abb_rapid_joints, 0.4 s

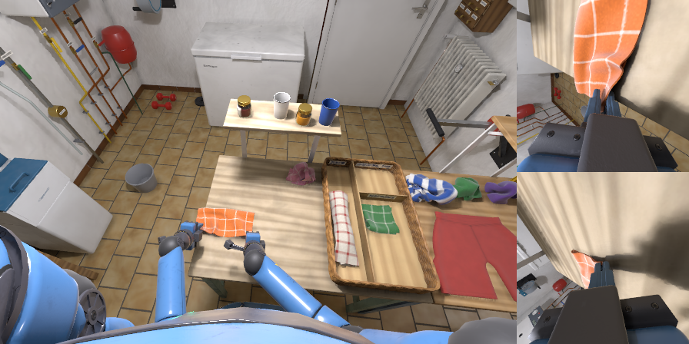R joints -51 -3 81 -31 -47 153, 418 73 26, 62 18 -76, -78 0 -63, 2. L joints 22 -16 93 26 -44 -127, 435 289 23, 62 -7 -78, -78 0 -63, 12. Torso joints 801. Base. Head 6 54. Camera 103 7 917, 58 6 -81, 10 -99 0
T_ROB_R: MoveAbsJ [-51.3,-3.2,80.7,-30.6,-47.3,152.6], vmax, fine, tool0;
T_ROB_R: g_MoveTo 2.1;
T_ROB_L: MoveAbsJ [22.4,-16.5,93.0,25.5,-44.1,-126.9], vmax, fine, tool0;
T_ROB_L: g_MoveTo 12.3;
Set_torso [801.2];
Set_base [0.0,0.0,0.0];
Set_head [5.7,54.2];

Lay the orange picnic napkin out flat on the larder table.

T_ROB_R: g_MoveTo 3.1;
T_ROB_L: MoveAbsJ [25.6,-16.1,93.0,27.5,-45.9,-130.7], vmax, fine, tool0;
Set_base [0.0,0.1,0.0];
